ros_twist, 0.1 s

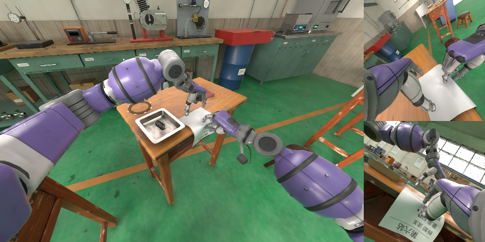R 598 101 746, 29 65 -70, 29 64 71, 4, tips 15 36 122, 15 68 125, 6 43 71, -10 41 63. L 632 166 789, 0 -1 -100, -90 44 0, 57, tips 15 2 124, 15 -96 126, 6 -44 74, -10 -41 66. Head 25 42. Camera 218 36 1099, 68 32 -66, 43 -90 0

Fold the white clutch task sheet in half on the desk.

right_twist: {linear: {x: 0.004, y: -0.005, z: 0.012}, angular: {x: 0.00, y: 0.00, z: 0.00}}
right_gripper: {position: 0.000}
right_thumb: {thumb_x: 0.000, thumb_y: 0.000, thumb_z: 0.000}
right_index: {index_x: 0.000, index_y: 0.000, index_z: 0.000}
right_middle: {middle_x: 0.000, middle_y: 0.000, middle_z: 0.000}
right_ring: {ring_x: 0.000, ring_y: 0.000, ring_z: 0.000}
left_twist: {linear: {x: 0.000, y: 0.000, z: 0.000}, angular: {x: 0.00, y: 0.00, z: 0.00}}
left_gripper: {position: 0.057}
left_thumb: {thumb_x: 0.000, thumb_y: 0.000, thumb_z: 0.000}
left_index: {index_x: 0.000, index_y: 0.000, index_z: 0.000}
left_middle: {middle_x: 0.000, middle_y: 0.000, middle_z: 0.000}
left_ring: {ring_x: 0.000, ring_y: 0.000, ring_z: 0.000}
head: {pan: 0.00, tilt: 0.00}
